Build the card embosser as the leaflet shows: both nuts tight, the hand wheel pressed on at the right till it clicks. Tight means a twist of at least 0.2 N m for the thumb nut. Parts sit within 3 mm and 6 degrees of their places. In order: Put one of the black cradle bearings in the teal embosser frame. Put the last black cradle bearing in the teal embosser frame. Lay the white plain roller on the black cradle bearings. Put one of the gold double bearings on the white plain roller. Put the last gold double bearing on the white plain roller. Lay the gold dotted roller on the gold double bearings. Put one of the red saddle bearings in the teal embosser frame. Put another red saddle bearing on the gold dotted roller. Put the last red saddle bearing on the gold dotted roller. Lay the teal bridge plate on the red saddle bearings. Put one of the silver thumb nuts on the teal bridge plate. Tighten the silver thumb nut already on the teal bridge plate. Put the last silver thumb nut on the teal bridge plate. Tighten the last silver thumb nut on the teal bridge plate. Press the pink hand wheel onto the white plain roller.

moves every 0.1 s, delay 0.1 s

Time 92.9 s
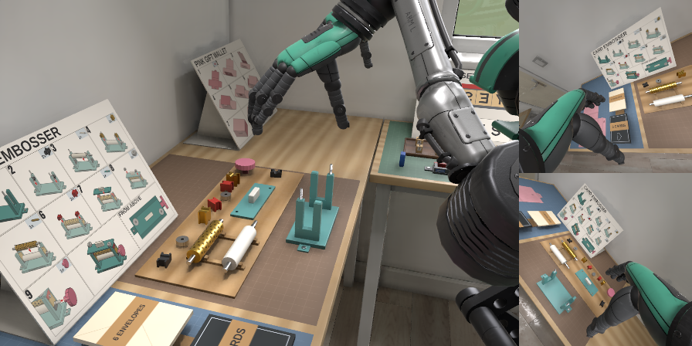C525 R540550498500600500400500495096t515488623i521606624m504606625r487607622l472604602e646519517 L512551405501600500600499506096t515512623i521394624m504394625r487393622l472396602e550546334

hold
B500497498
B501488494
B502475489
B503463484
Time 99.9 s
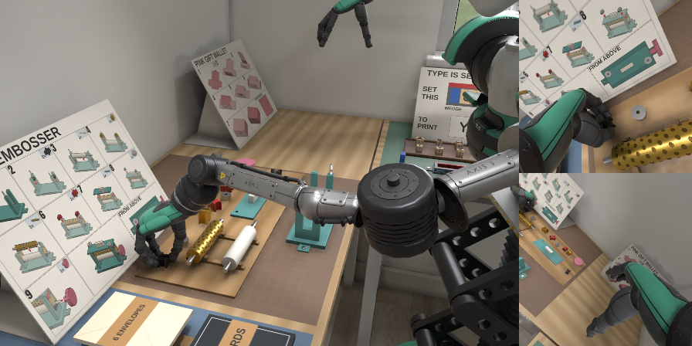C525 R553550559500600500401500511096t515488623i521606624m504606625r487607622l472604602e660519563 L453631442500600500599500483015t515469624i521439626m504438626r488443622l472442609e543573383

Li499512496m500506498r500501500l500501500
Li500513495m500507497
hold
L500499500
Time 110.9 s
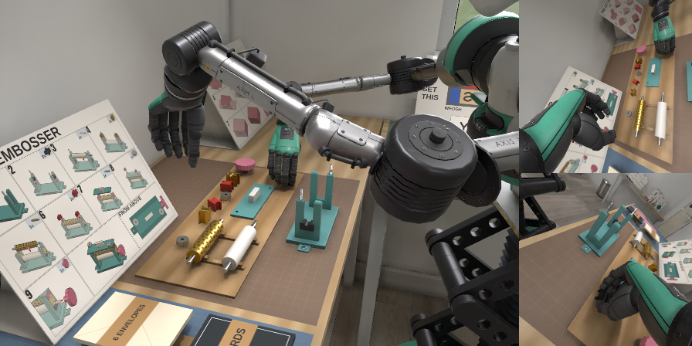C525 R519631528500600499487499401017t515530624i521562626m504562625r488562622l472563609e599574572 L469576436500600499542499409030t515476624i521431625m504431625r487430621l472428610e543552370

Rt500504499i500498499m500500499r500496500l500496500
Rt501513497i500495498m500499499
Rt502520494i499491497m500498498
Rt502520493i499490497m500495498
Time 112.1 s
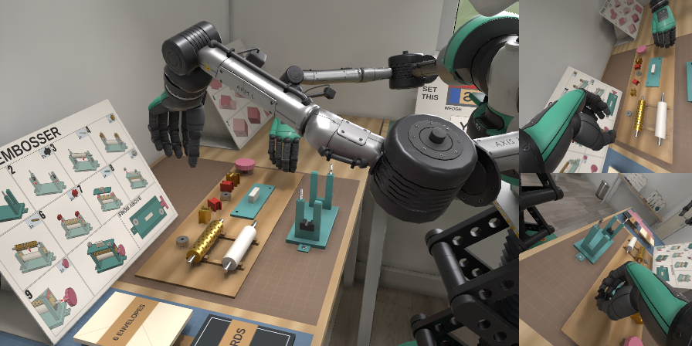C525 R520616526499600500486500401014t515533624i521561626m504562625r488555622l473557609e600569574 L469576436501600499542499409030t515476624i521431625m504431625r487430621l472428610e543552370

R517461468500505500500
R519465463500506500500
R521473458500507499500
R523482454500508499500e499495501
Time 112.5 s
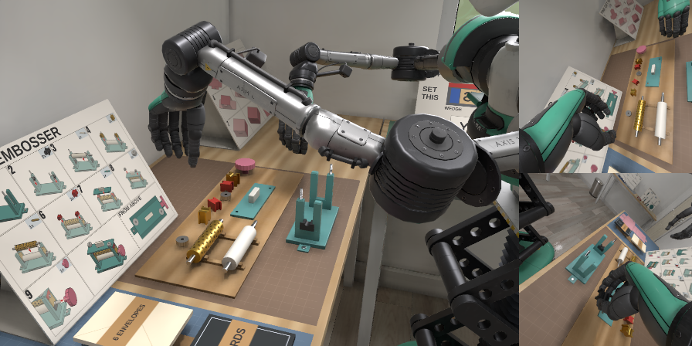C525 R527601513499600500478500402014t515533624i521561626m504562625r488555622l473557609e601566576 L469576436501600499542499409030t515476624i521431625m504431625r487430621l472428610e543552370

R523494455499507500500e498498500
R520502462499506500500
R514506474499504500500
R507503487
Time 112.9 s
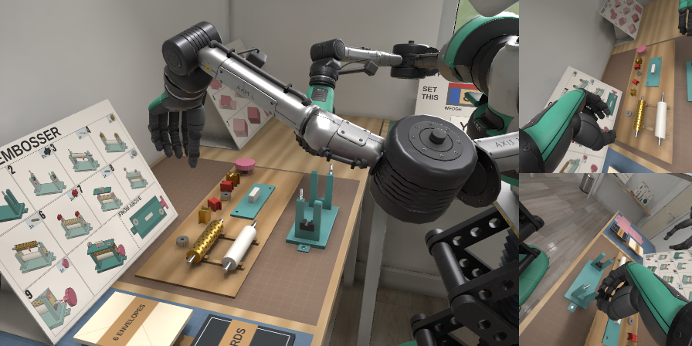C525 R535599496500600500469500405014t515533624i521561626m504562625r488555622l473557609e600566576 L469576436501600499542499409030t515476624i521431625m504431625r487430621l472428610e543553370

R502501497
hold
hold
Rt501517494r500504500l501504500
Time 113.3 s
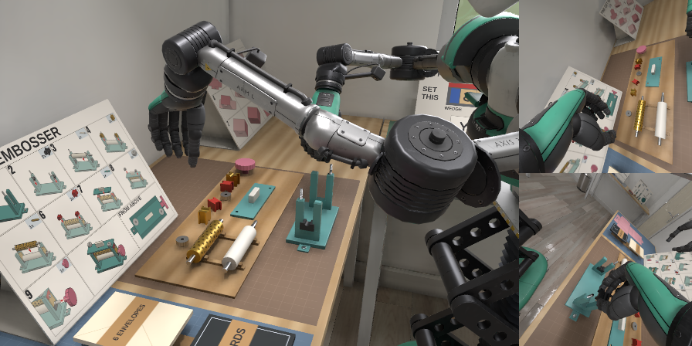C525 R536600495499600500469500405014t515533624i521561626m504562625r488555622l473557609e600566576 L469576436500600499542499409030t515476624i521431625m504431625r487430621l472428610e543553370

Ri499489496r501504500l499507501
Rr501504500l499508501
Rr501504499l500508501
Rr500504499l500508501
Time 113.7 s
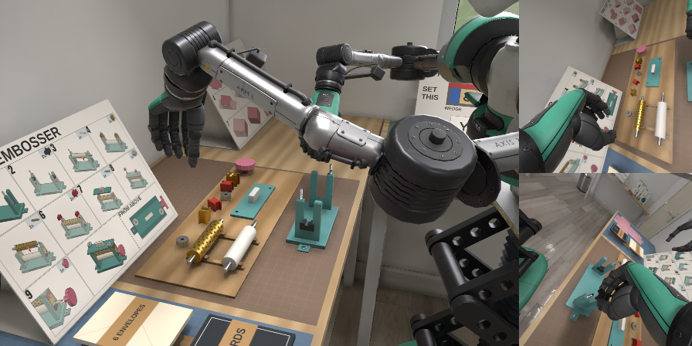C525 R536600495499600500469500405014t515533624i521561626m504562625r489559622l472565610e600566576 L469576436501600499542499409030t515476624i521431625m504431625r487430621l472428610e543553370

Rr500504499l500508500
Rr500505500l501508500
Rr500506501l501507499
hold
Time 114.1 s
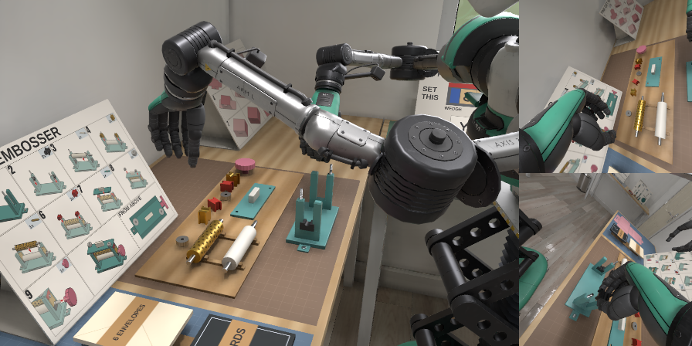C525 R536600495499600500469500405014t515533624i521562626m504562625r489564621l473574611e600566576 L469576436501600499542499409030t515476624i521431625m504431625r487430621l472428610e543553370

hold
R500501500498498498500
R499504501496496496500
R499514501497496497500
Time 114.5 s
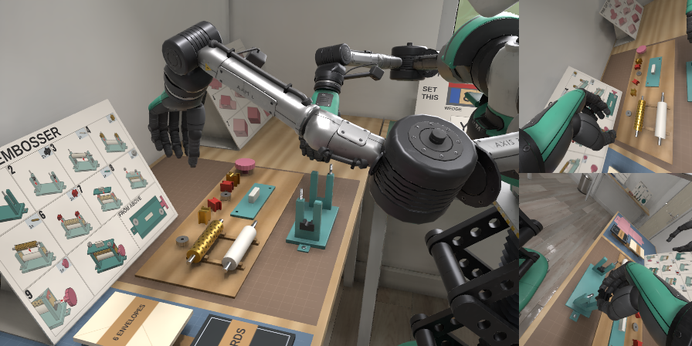C525 R536600495501600498470499405014t515533624i521561626m504562625r488568622l473577610e600566575 L469576436500600499542499409030t515476624i521431625m504431625r487430621l472428610e543553370

R500524500
R501528500
R501527500
R500531500500500500500
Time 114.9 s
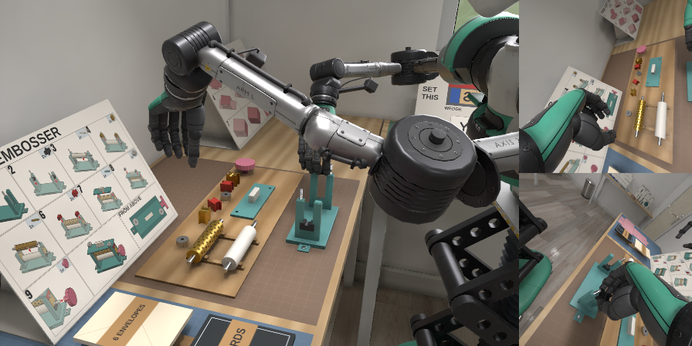C525 R536610495503600496473497404014t515533624i521561626m504562625r488568622l473577610e601570575 L469576436500600499542499409030t515476624i521431625m504431625r487430621l472428610e543553370

R500536500
R500534500
R500527500
R500514500
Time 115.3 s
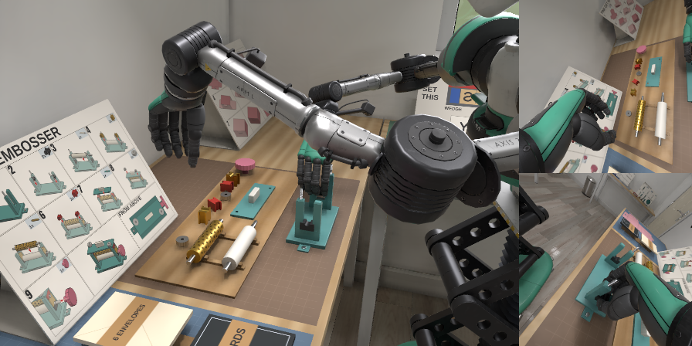C525 R536624495504600496473497404014t515533624i521561626m504561625r488568622l473577610e602574574 L469576436501600499542499409030t515476624i521431625m504431625r487430621l472428610e543553370

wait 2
R500502500
hold
Rt500509497i500495498m500497499r500503500l500503500
R501501500t500501500i500500501m500500501r500501500l500499500
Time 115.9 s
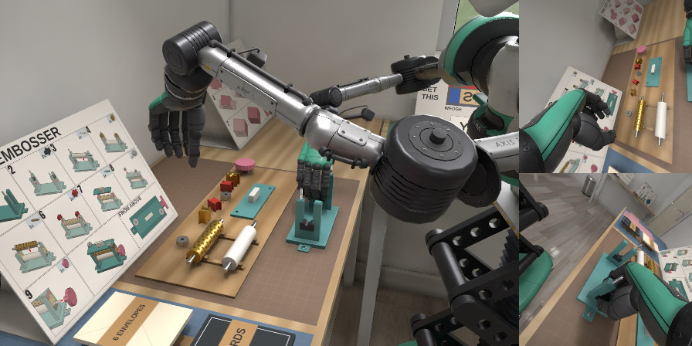C525 R536624495503600496473497404014t515532624i521561625m504561625r488568622l473577610e602574574 L469576436500600499542499409030t515476624i521431625m504431625r487430621l472428610e543553370

Rt500499500i500501500m500501500l500501500
R500500500t500499500i500502500m500502500r500501500l500501500
R500490500t500498500i500502499m500502499r500502500l500503500
R500472500t500498500i500503500m500503500r500503500l500503500
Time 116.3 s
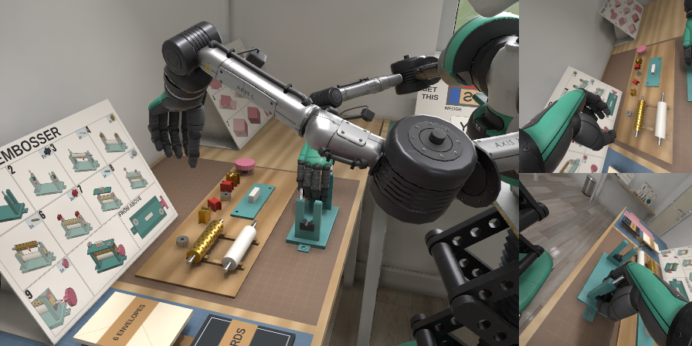C525 R536624495503600496473497404018t515530624i521563626m504563625r488570622l473579610e602574574 L469576436501600499542499409030t515476624i521431625m504431625r487430621l472428610e543553370

R500458500t500491500i500509500m500509500r500508500l500509500e496485504
R501452499t500489500i500511500m500511500r500509500l500510499
R499452497500502500500m500509500r499506500l500507499
R495454494500506500500r499500500
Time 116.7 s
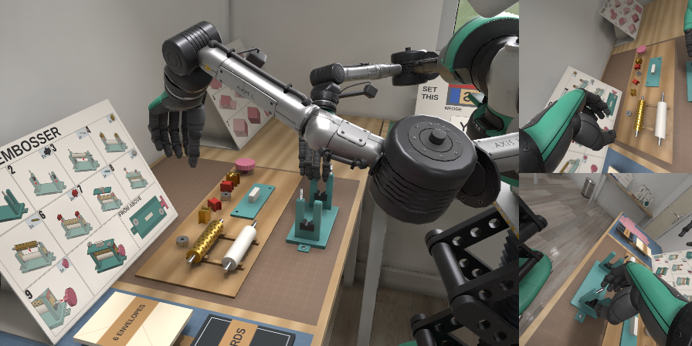C525 R536608495503600496473497404036t515521624i521572625m503572625r488578622l473589609e601569575 L469576436501600499542499409030t515476624i521431625m504431625r487430621l472428610e543553370

R486465485500516500500r499497500l499501500
R474482472501528500500
R465495462501537500500l499498500
R460500458501540500500l500495500
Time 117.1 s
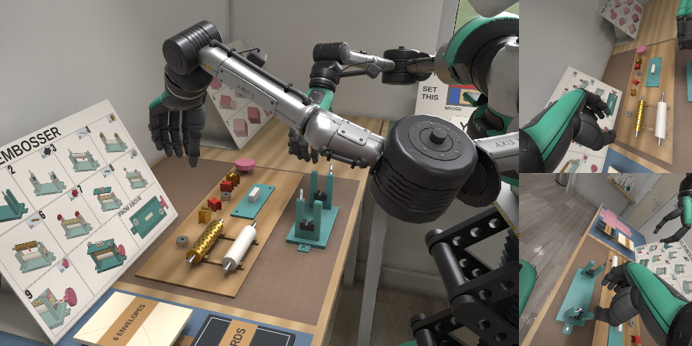C525 R526597485502600497442499419041t515518624i521575625m504575625r487576622l472589609e590570570 L469576436500600499542499409030t515476624i521431625m504431625r487430621l472428610e543553370

R459500457501541501500l500497500
R460500457501541501500l500495500
R459501457501541501500l500496500
R458504456502541501500l500495500
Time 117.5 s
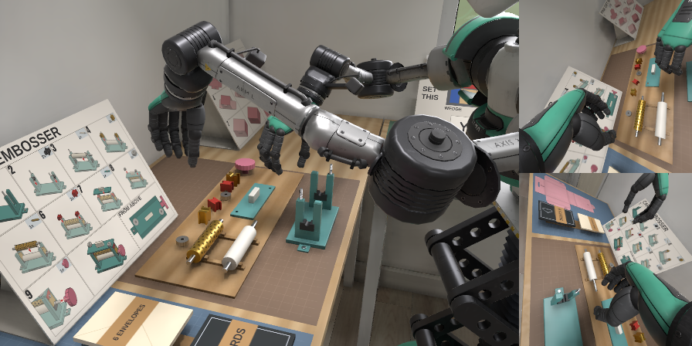C525 R512597470501600497410500456042t515518624i521575625m504575625r487576622l472584609e574573558 L469576436500600499542499409030t515476624i521431625m504431625r487430621l472428610e543553370

R458511457502541501500l500495500
R460521459502540501500e468500429
R465530465501535501500e479501435
R473534471501528501500
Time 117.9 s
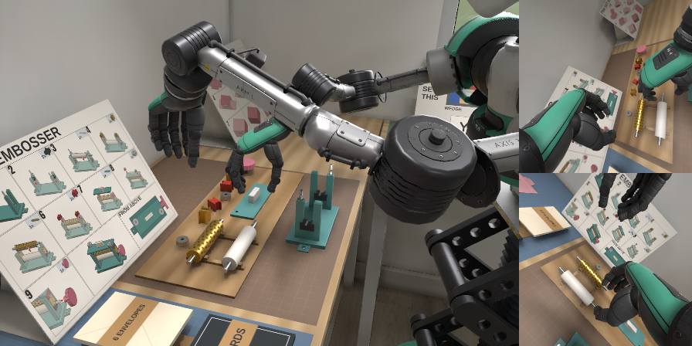C525 R495602454501600499401501510042t515518624i521575625m504575625r487576622l472578609e557574531 L469576436500600499542499409030t515476624i521431625m504431625r487430621l472428610e543553370

R483530481501519501500
R493517491
R498506498
R500501500
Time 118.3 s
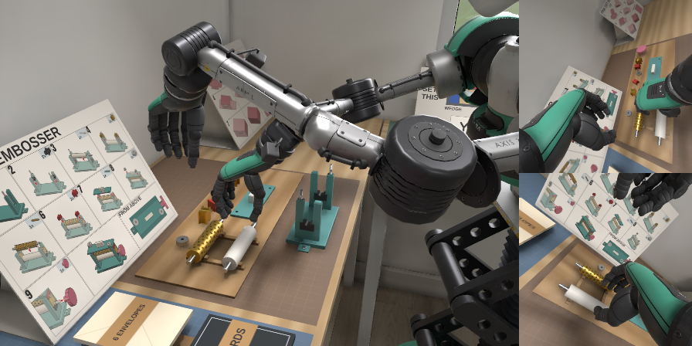C525 R489611448500600500405500532042t515518624i521575625m504575625r487576622l472578609e554576515 L469576436501600499542499409030t515476624i521431625m504431625r487430621l472428610e543553370

R500500500500500500500
hold
hold
R501500500t500497501i500505501m501503501r500499499
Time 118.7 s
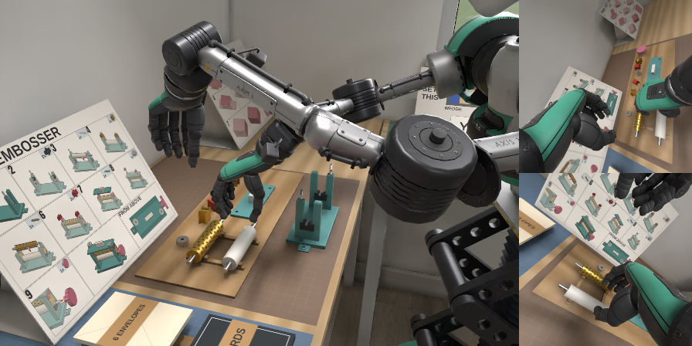C525 R489611448500600500405500532042t515518624i521575625m504575625r487576622l472578609e554576514 L469576436501600499542499409030t515476624i521431625m504431625r487430621l472428610e543553370

Rt500488502i501514502m501510502r501486494l501494499
Rt500477501i502524501m502521502r502470477l504477491
Rt500474498i502524498m502526500r502467458l507462471
Rt500481497i502516497m502522498r500480455l506468456
Ri501507498r500493471l503484462
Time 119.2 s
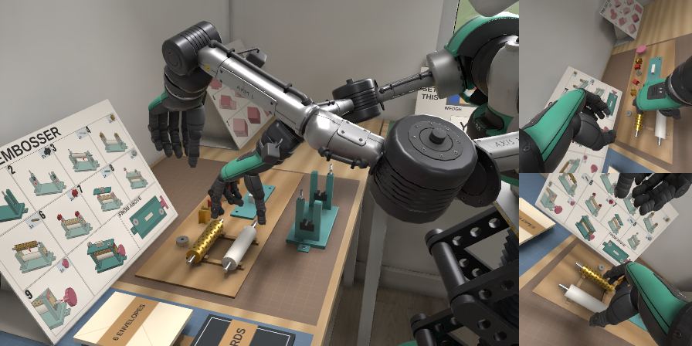C525 R489612448500600500405500532090t515494625i523600626m506598627r488542590l478546592e554576515 L469576436501600499542499409030t515476624i521431625m504431625r487430621l472428610e543553370

Rr501499489l500498478
Rr501500498l500501493
Rr501500498l500501497
R500500500t500507501i500497501m500496500r500500496
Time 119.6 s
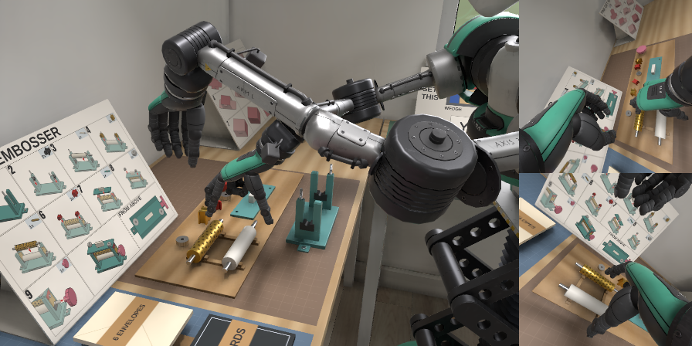C525 R489612448500600500405500532096t515488623i524606624m506606625r490540570l479539561e554576515 L469576436501600499542499409030t515476624i521431625m504431625r487430621l472428610e543553370

R500505500t500511501i500491501m500491500r500500496
R500511500t500512501i500488501m500487500
R501518500t500513500i500488500m500487500
R501523500t500512500i500490499m500487500
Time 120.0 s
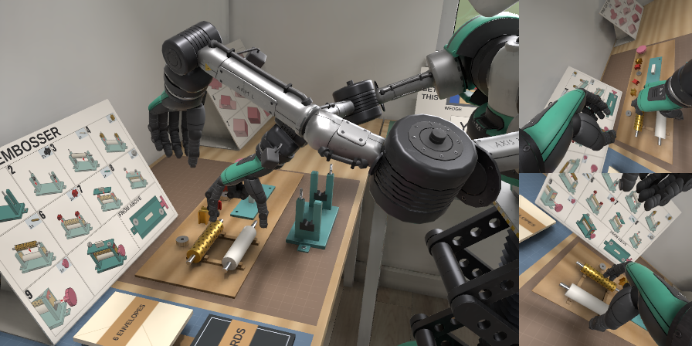C525 R489614448500600500405500532081t515499624i524595626m506596625r490540566l478539560e555577514 L469576436500600499542499409030t515476624i521431625m504431625r487430621l472428610e543553370

R501527500t500513500i500489500m500488500
R500527500t500513500i500488500m500488500
R501524500t500506500i500488500m500489500e503506499
R500517500t500503500i500495500m500495500e501503499
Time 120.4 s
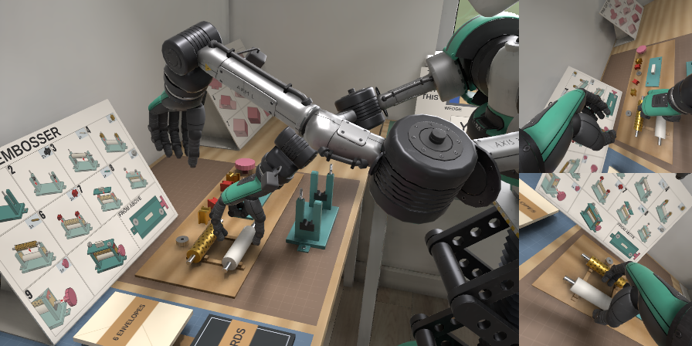C525 R489625448500600500405500532051t515515624i524581626m506581625r490540566l478539560e557581514 L469576436501600499542499409030t515476624i521431625m504431625r487430621l472428610e543553370

R500509500t500502500i500496500m500496500
Ri500499500m500499500l500500499
Rt501508499i500495499m500496499r500500498l500500498
Rt501500500i500499500m500500501r500500499l501500500
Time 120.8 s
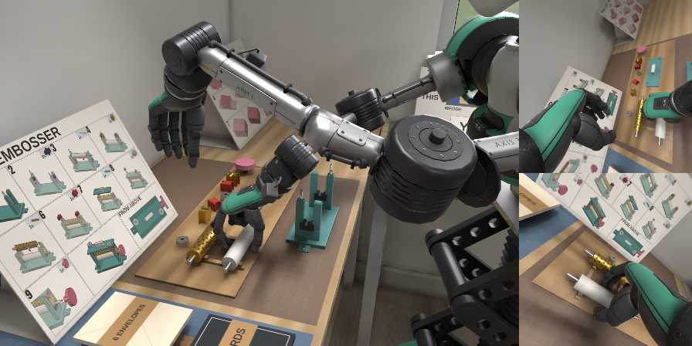C525 R489629447500600500405500532042t515518624i524575625m506575625r490540566l478539559e557582514 L469576436501600499542499409030t515476624i521431625m504431625r487430621l472428610e543553370

Rt501507499i500496499m500496499r500500499l501500499
Rt500502501i500496501m500496501r500500501l500500501
Rt500503500m500495500
Rt499503501i500497501m500496501l500500501
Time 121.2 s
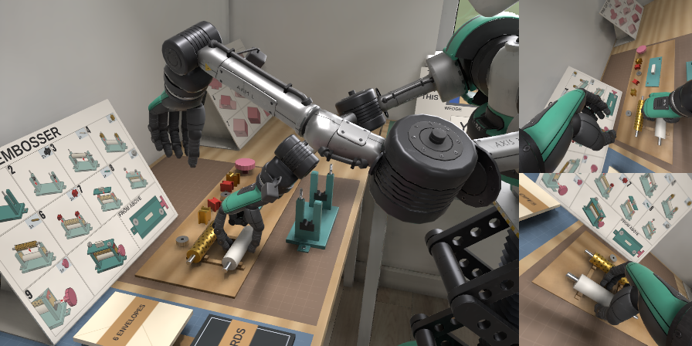C525 R489629447500600500405500532033t515523624i524571626m506571625r490540566l478539559e557582514 L469576436501600499542499409030t515476624i521431625m504431625r487430621l472428610e543553370

Rt500504500i500494500m500495500
Rt500504500i500493500m500495500
Rt500500499i500493500m500495500
Rt500502499i500498499m500499499
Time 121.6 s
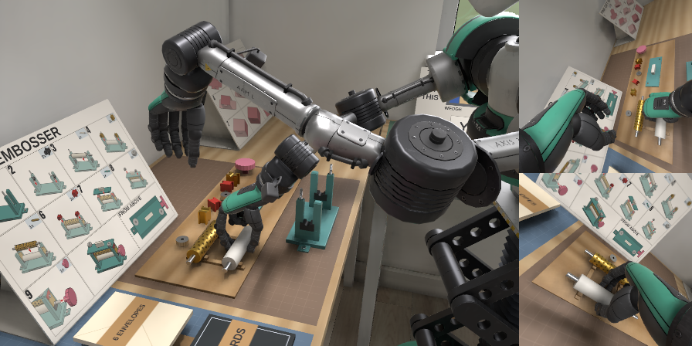C525 R489628447500600500405500532027t515524625i524566626m506566626r490540566l479539560e557582514 L469576436500600499542499409030t515476624i521431625m504431625r487430621l472428610e543553370

Rt501515497i499493498m500495498r500500499l500500499
Rt502527492i498488496m499490495r500500497l501500497
Rt503534488i497484495m499486494
Ri497483494m499485494r500500497
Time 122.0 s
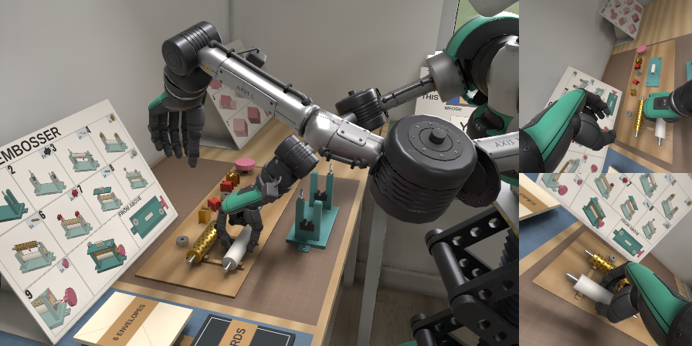C525 R489629447500600500405500532024t515527624i524565626m506566625r490540564l479539557e557582514 L469576436501600499542499409030t515476624i521431625m504431625r487430621l472428610e543553370

Rt504532488i498482494m500484494r500500497l501500497
hold
Rr500500497
R501498500r500500497l500500498
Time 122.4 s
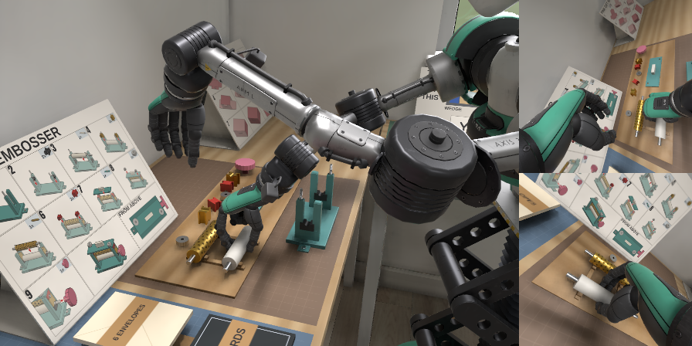C525 R489629448500600500405500532023t515527624i525565626m507565625r490540561l480539555e557582514 L469576436501600499542499409030t515476624i521431625m504431625r487430621l472428610e543553370

R501496500
R501491500
R500484501r500501498l500501498
R501474501
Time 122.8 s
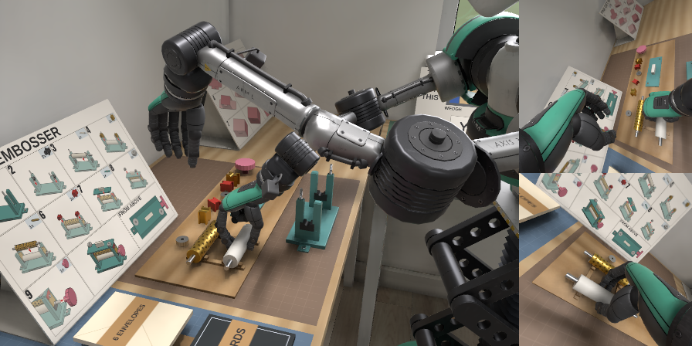C525 R489626447500600499405500532023t515526624i525564626m507565625r490540559l479539553e557582514 L469576436501600499542499409030t515476624i521431625m504431625r487430621l472428610e543553370

R503462503
R510453507t504533487r499501499l500501499
R519451516e496485520
R528454524
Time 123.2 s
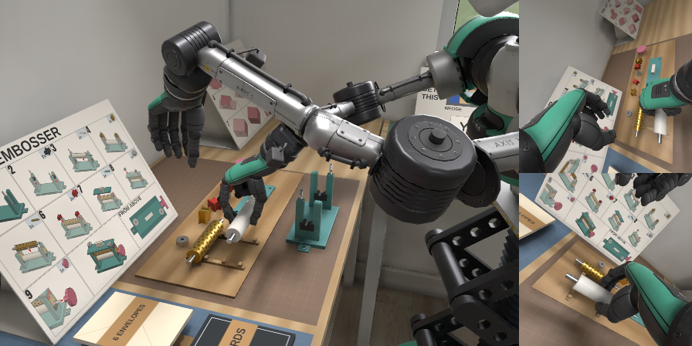C525 R493609450500600499405500532023t515526624i525564626m507565625r490541557l478541551e555576519 L469576436501600500542499409030t515476624i521431625m504431625r487430621l472428610e543553370

R534459529501500499500r500502499l500501500
R540470532
R544483535e512496540
R547494537e515487548
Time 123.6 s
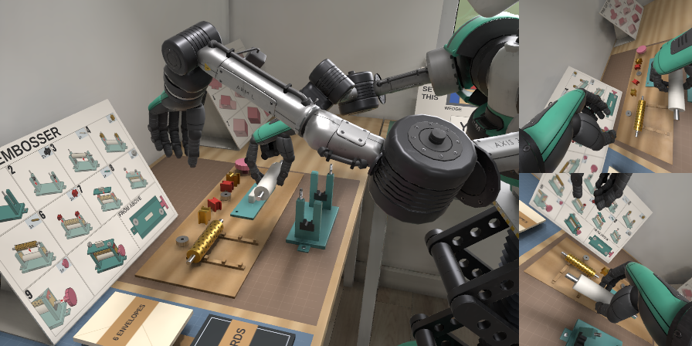C525 R508597463499600500405500531023t515527624i525564626m507565625r490543556l478542551e558575533 L469576436501600500542499409030t515476624i521431625m504431625r487430621l472428610e543553370

R549499540501500500500e518476553
R546503537e520473550
R539507532e521477541
R527507522e517487526
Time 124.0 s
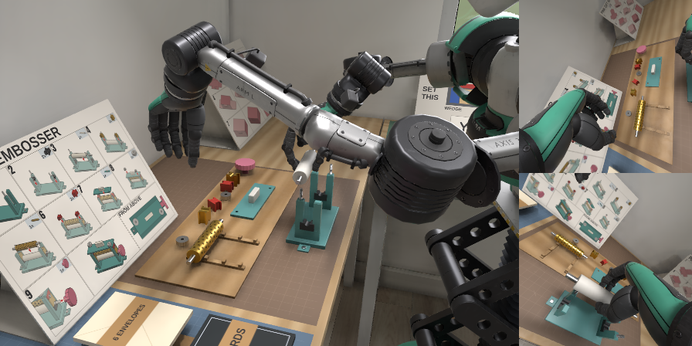C525 R526597477498600500405498531023t515527624i525564626m507565625r490543556l478542551e566566552 L469576436501600499542499409030t515476624i521431625m504431625r487430621l472428610e543553370

R514504511500500498500
hold
hold
hold
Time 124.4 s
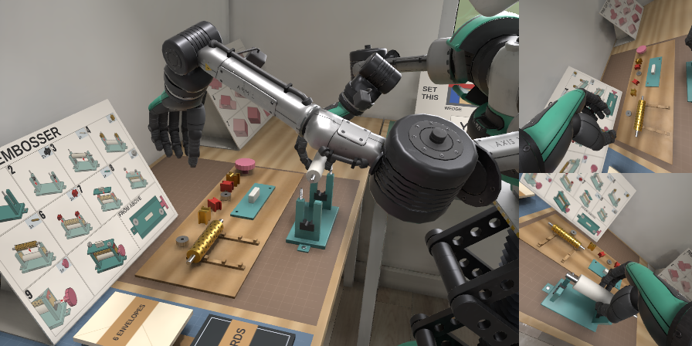C525 R529599480500600500405500531023t515527624i525564626m507565625r490543556l478542551e569565555 L469576436501600499542499409030t515476624i521431625m504431625r487430621l472428610e543553370

R500500499500502499500
R500503499500503499500t505533487m498485493e496493498
R500513500e499493501
R499523500e502500503
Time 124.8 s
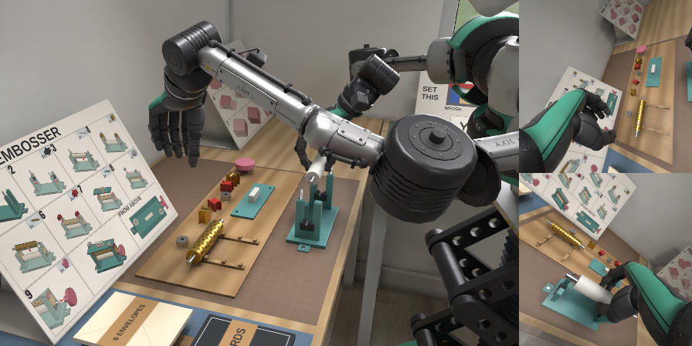C525 R529601479501600500406501534023t516527624i525565626m507565625r490543556l478542551e568563555 L469576436501600499542499409030t515476624i521431625m504431625r487430621l472428610e543553370

R500530500e504510502
R500532500e504513501
R500529500e504512500
R500525499e503510500
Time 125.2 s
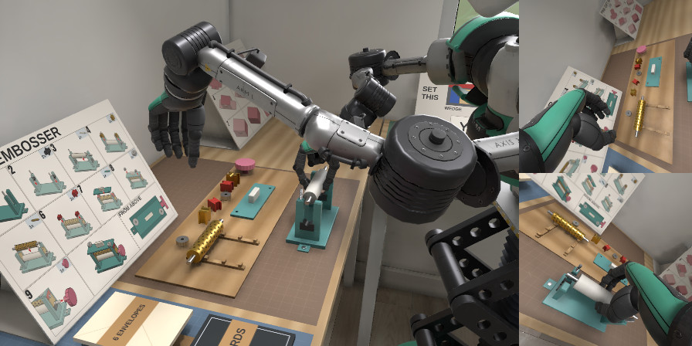C525 R529613480501600500406501534023t516526624i525565626m506565625r490543556l478542551e569567555 L469576436501600499542499409030t515476624i521431625m504431625r487430621l472428610e543553370

R501521499e503508499
R502518500e502507500
R501514500e502506500
R501513500e502505500
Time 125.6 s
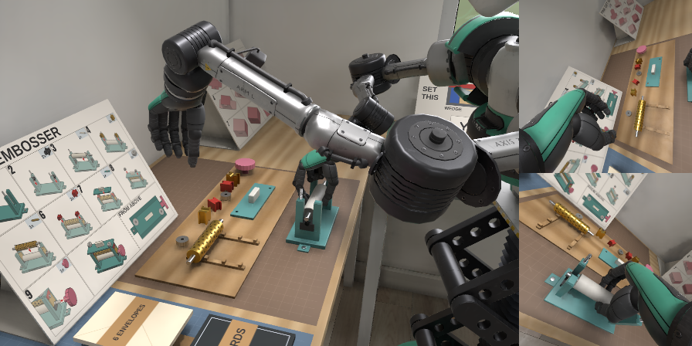C525 R529621479501600500406501534023t516526624i525565626m506565625r490543556l478542551e570570555 L469576436501600499542499409030t515476624i521431625m504431625r487430621l472428610e543553370

R500507500
hold
hold
R501501500500500500500
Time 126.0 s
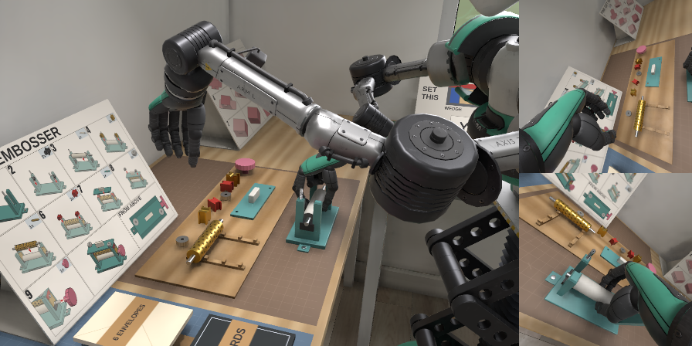C525 R529623479500600500406500534023t516527624i525565626m506565625r490543556l478542551e571571555 L469576436500600499542499409030t515476624i521431625m504431625r487430621l472428610e543552370

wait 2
Rt502517495i498491497m500493497
R500500500t500499500i500499500m500499500
Ri500501500m500501500
R500496500t500499500i500502500m500501500
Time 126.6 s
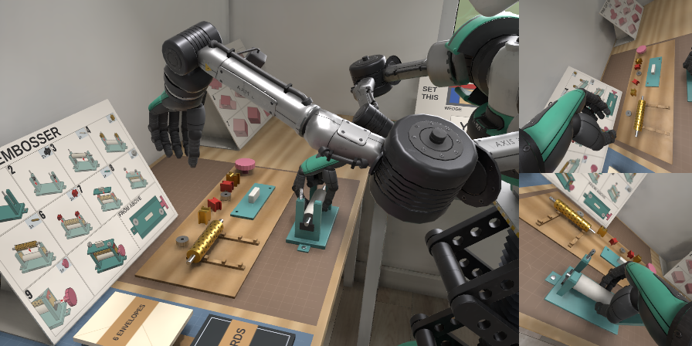C525 R529623479500600500406500534026t515524625i525565626m507566625r490543556l478542551e571571555 L469576436501600499542499409030t515476624i521431625m504431625r487430621l472428610e543552370

R501482500t500499500i500502500m500502500
R501465500t500498500i500503500m500503500
R501453500t500493500i500508500m500508500r500500503l501498502
R500451501500501500500t500495500m500506500r500499504l501497503e493480500
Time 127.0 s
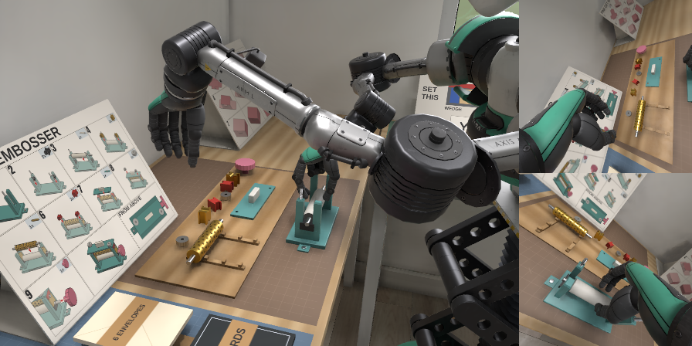C525 R529611479500600500406500534033t515522625i525570626m507570625r490543556l478541551e570567555 L469576436500600499542499409030t515476624i521431625m504431625r487430621l472428610e543552370

R495455507500505500500i499505500r500497505l500498506e494479500
R488462514499512500500r500498506l500500504e496476502
R476478525498523501500r500500504l500500503e498473504
R466493533496533502500r500501503l501500502e498472503
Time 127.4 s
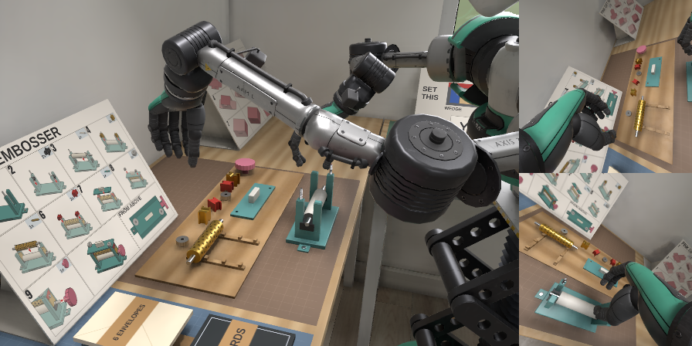C525 R526597483500600499410500544040t515519624i524575626m507574625r490540563l478539557e568560556 L469576436500600499542499409030t515476624i521431625m504431625r487430621l472428610e543552370

R462505539496538503500t500501500r500500502l500500502e498474501
R461508540497539504500l500500502e497480498
R461512540498539504500e494486493
R461516540498539505500r500500501e491496489
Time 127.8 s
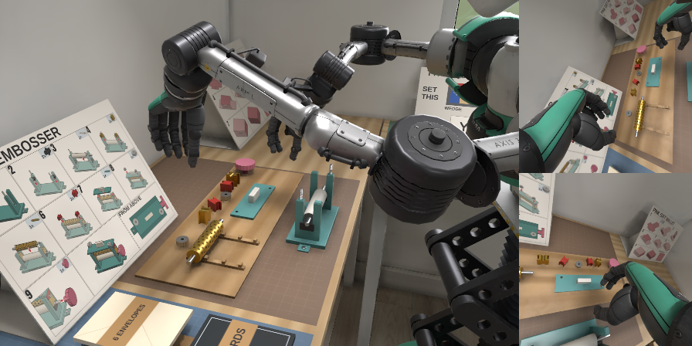C525 R511599499494600495444501583040t515519624i524575626m507574625r490540565l478539559e567550556 L469576436500600499542499409030t515476624i521431625m504431625r487430621l472428610e543553370

R461519540499539505500e489506486
R460520539499539505500e487512482
R461521538500539505500e484514477
R462523536501538506500e483515472
